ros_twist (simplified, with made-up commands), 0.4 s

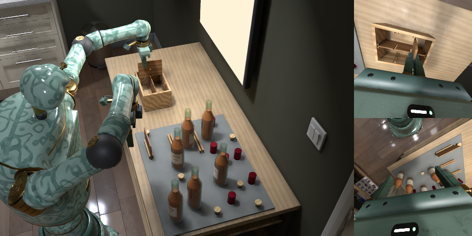R 346 45 1180, 0 0 -100, 0 100 0, 110. L 355 678 1017, 0 0 -100, -26 97 0, 4. Base. Camera 499 -908 2161, 1 72 -69, 100 -2 -1

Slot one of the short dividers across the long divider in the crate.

right_twist: {linear: {x: 0.000, y: 0.000, z: 0.000}, angular: {x: 0.00, y: 0.00, z: 0.00}}
right_gripper: {position: 0.110}
left_twist: {linear: {x: 0.000, y: -0.003, z: -0.017}, angular: {x: 0.00, y: 0.00, z: 0.02}}
left_gripper: {position: 0.000}
cmd_vel: {linear: {x: 0.000, y: 0.000}, angular: {z: 0.000}}
